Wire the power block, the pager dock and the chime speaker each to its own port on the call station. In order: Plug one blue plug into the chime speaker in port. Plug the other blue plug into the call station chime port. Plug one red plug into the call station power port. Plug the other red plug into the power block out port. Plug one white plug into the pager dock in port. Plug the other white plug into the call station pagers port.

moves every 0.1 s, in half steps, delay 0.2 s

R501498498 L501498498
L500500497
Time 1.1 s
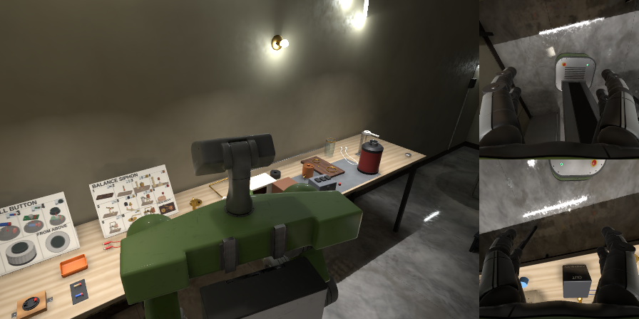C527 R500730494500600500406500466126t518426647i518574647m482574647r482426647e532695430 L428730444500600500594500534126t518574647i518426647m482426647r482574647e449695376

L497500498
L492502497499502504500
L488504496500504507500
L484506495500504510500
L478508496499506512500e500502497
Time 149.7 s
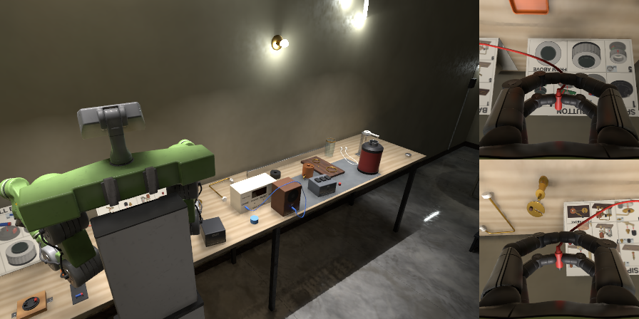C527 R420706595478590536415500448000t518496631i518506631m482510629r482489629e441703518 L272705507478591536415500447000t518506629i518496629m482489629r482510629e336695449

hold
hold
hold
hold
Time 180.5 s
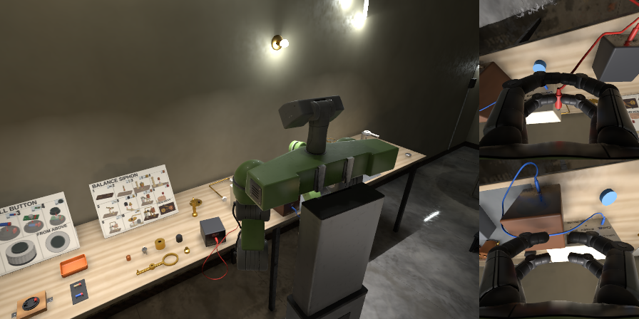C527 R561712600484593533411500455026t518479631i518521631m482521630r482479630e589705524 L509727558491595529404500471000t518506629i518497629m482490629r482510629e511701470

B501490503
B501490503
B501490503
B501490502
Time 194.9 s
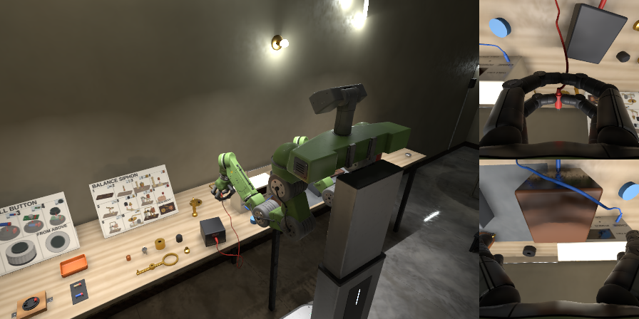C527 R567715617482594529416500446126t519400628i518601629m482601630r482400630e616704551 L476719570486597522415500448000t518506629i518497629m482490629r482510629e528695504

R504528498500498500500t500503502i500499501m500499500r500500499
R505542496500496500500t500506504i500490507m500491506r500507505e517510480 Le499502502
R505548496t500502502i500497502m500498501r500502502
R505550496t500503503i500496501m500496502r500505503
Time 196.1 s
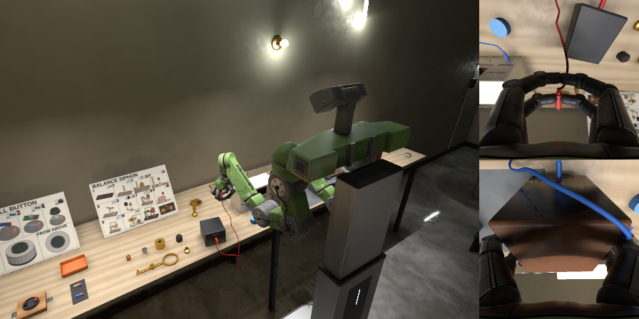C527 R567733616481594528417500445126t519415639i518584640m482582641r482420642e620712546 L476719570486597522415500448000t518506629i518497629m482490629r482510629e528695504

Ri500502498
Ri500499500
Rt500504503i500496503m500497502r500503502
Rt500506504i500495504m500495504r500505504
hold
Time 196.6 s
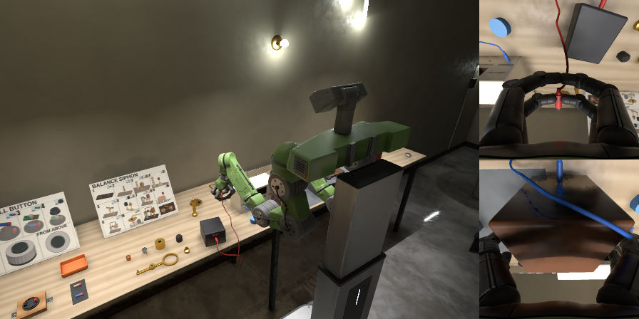C527 R568733617481594529417500445126t519411637i518590636m482588637r482411637e620713546 L476719570486597522415500448000t518506629i518497629m482490629r482510629e528695504

Rt500504503i500494504m500495504r500505504
Rt500503502i500499500m500494504r500507504
Rt500498499m500493504r500507504
Rm500493504r500507504
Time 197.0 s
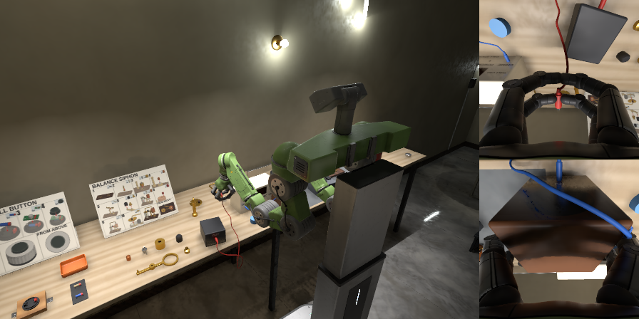C527 R568733616481594529417500445126t519417641i518586639m482583642r482417642e620712546 L476719570486597522415500448000t518506629i518497629m482490629r482510629e528695504

R503496500m500498501r500506503
R506492502t500502501m500497502r500502501
R514492508500506500500t500508504i500491504m500487505r500511504
R525492514500512500500m500486505
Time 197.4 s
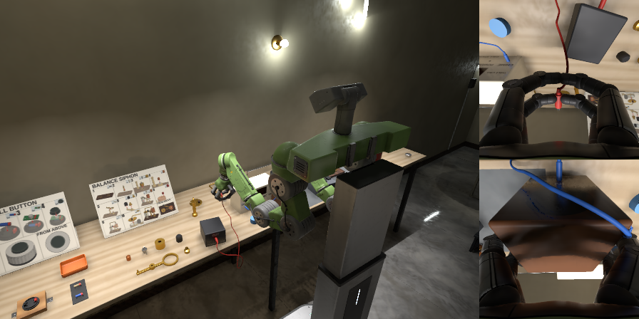C527 R568733616481594529417500445126t519415640i518586639m482580644r482423645e620712546 L476719570486597522415500448000t518506629i518497629m482490629r482510629e528695504

R534496518500516500500t500506503i500492504m500486505r500509503
R537498518500518500500t500503501i500495503m500488504
R534502515500516500500t500503501i500495503m500488504r500508502
R527506511500510500500t500503501i500493504m500487505r500510503
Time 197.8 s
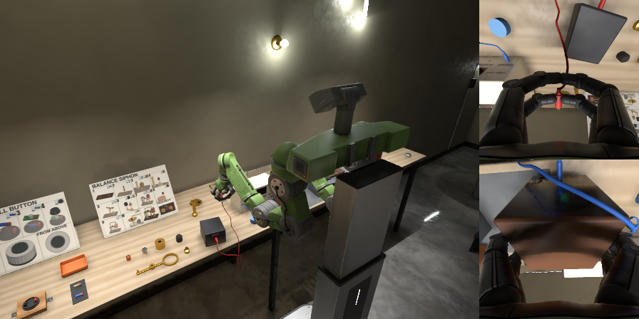C527 R571731619483594530413500451126t519423644i518581641m482576645r482429648e621712546 L476719570486597522415500448000t518506629i518497629m482490629r482510629e528695504

R518510506500506500500t500504501i500491504m500485505r500511503
R510512503i500489505m500483506r500512504
R506514499t500504502i500487505m500481506r500514504
Rt500505502i500486505m500479506r500516504
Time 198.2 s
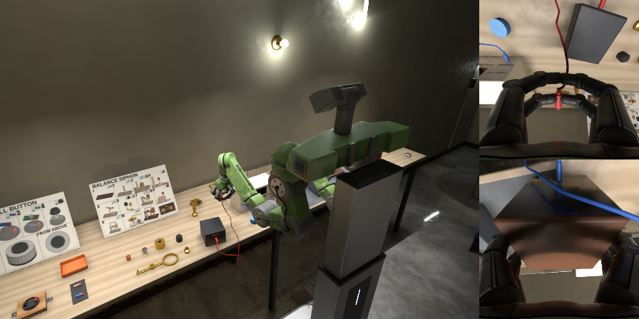C527 R576731621485594531409499458126t519425645i518581642m482576645r482430648e621712546 L476719570486597522415500448000t518506629i518497629m482490629r482510629e528695504

Rt500506502i500485505m500478506r500518504
Rt500508503i500486506m500477507r500519505
Rt500508503i500485506m500476507r500521505
Rt500509503i500483506m500474507r500523505
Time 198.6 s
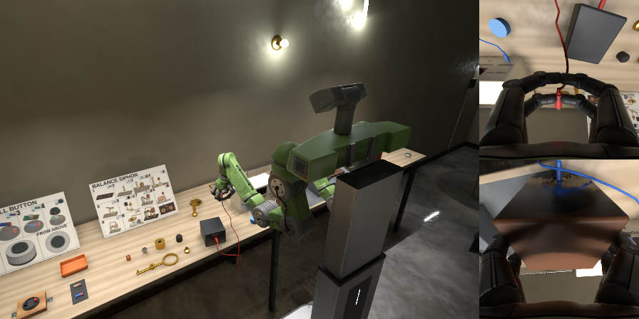C527 R576732621485594531409499458126t518426645i518578642m482574646r482431648e621712546 L476719570486597522415500448000t518506629i518497629m482490629r482510629e527695504

Ri500481507m500472507r500524505
Rt500506502i500488505m500481506r500516504
Rt500501500i500498501m500496501r500503501
Rt500499500i500501500m500501500r500499500
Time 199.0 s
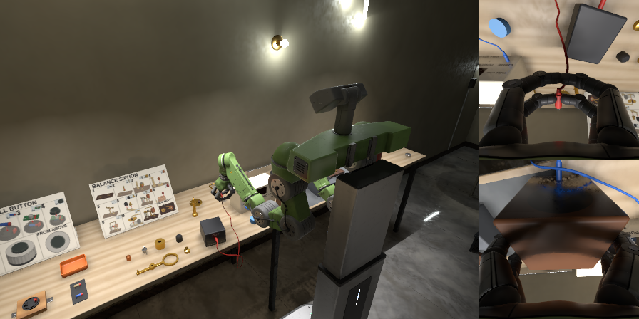C527 R576731621485594531409499458126t518427645i518578642m482574646r482431648e621712546 L476719570486597522415500448000t518506629i518497629m482490629r482510629e527695504

Rt500498500i500501499m500501500r500499500
Rt500498500i500500499m500500501r500499500
Rt500498500i500500499m500499501r500498500
Rt500491495i500507496m500503497r500491495
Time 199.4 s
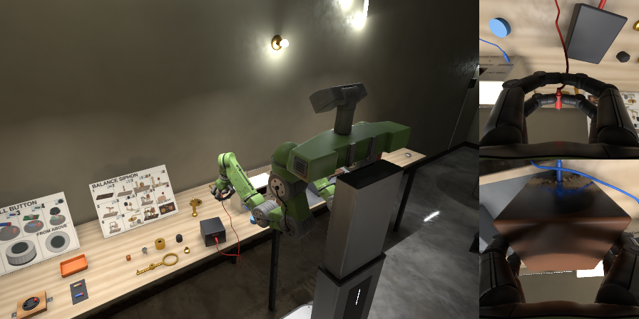C527 R576732621485594531409499458126t518425645i518583640m482579644r482429647e621712546 L476719570486597522415500448000t518506629i518497629m482490629r482510629e527695504

Rt500485490i500518490m500508493r500483489
Rt500487491i500521488m500509493r500485491
Rt500495497i500512493
R501498498t500501501i500499500m500502499r500497498
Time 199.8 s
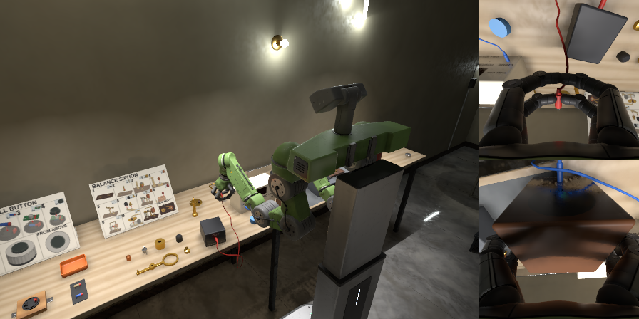C527 R576733621485594531409499458126t518415640i518592635m482584640r482420643e622713546 L476719570486597522415500448000t518506629i518497629m482490629r482510629e528695504

Ri500493505m500499501
R501494498i500497501
R503480500i500499499
R504462501i500500497
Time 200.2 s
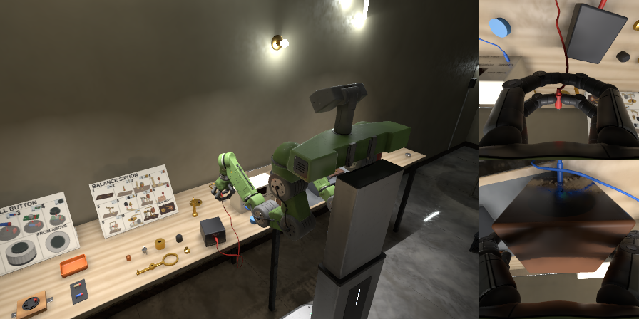C527 R576733621485594531409500458126t518411637i518600631m482590636r482411637e621713546 L476719570486597522415500448000t518506629i518497629m482490629r482510629e528695504

R503446500
R501440498i500498499
R500446497i500497501
R500458497i500497502
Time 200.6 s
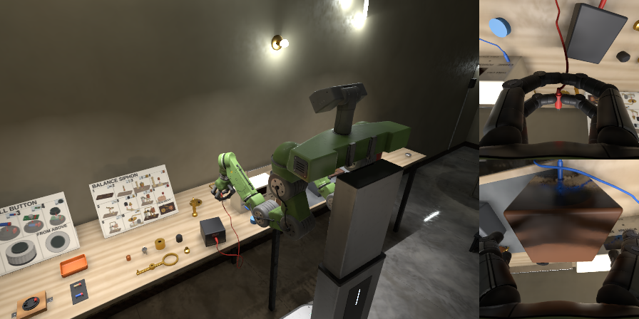C527 R576724621485594531409500458126t518411637i518597632m482589637r482411637e620708549 L476719570486597522415500448000t518506629i518497629m482490629r482510629e528695504

R500478497i500496502
Ri500495503
Ri500496503
hold
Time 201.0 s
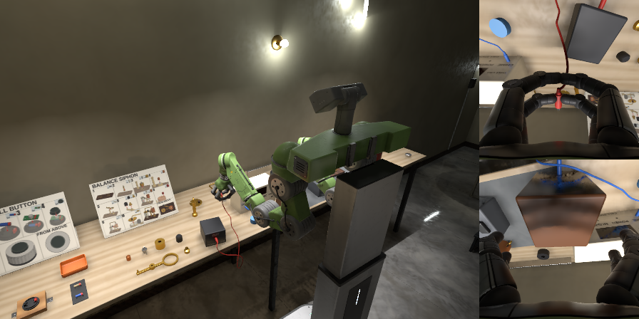C527 R576717621486594531409500458126t518411637i518593634m482589637r482411637e619704550 L476719570486597522415500448000t518506629i518497629m482490629r482510629e528695504

hold
hold
R502498497
hold
hold
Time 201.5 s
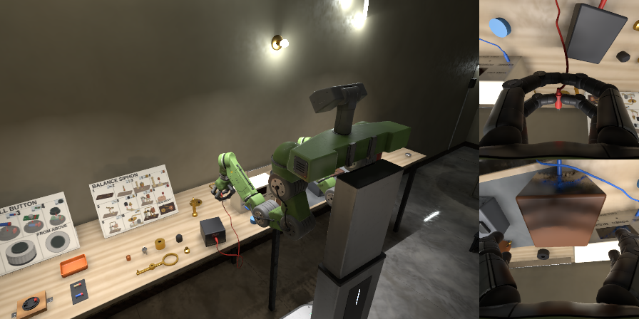C527 R576717621486594531409500458126t518411637i518589637m482589637r482411637e619704550 L476719570486597522415500448000t518506629i518497629m482490629r482510629e528695504

hold
R489500502498488499500t500501501i500498501m500498501
R472502507495474496500t500505504i500495504m500495504r500504504
R448502513492452494500r500504503
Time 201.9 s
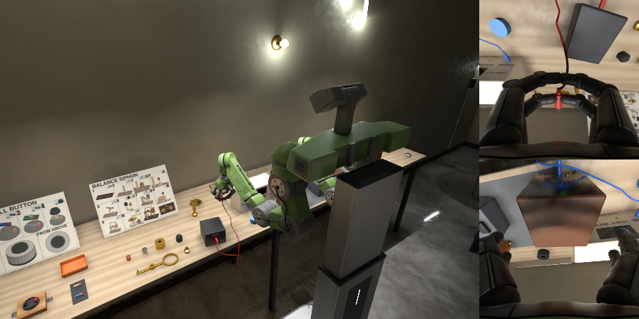C527 R576717621485594531410500457126t518411637i518589637m482589637r482411637e619704550 L476719570486597522415500448000t518506629i518497629m482490629r482510629e528695504

R426504519490434493500t500502501i500498501m500498501r500502501
R412504524490422490500t500501500i500498501m500498501r500503501
R406506524490418487500
R403506522492416487500r500501501
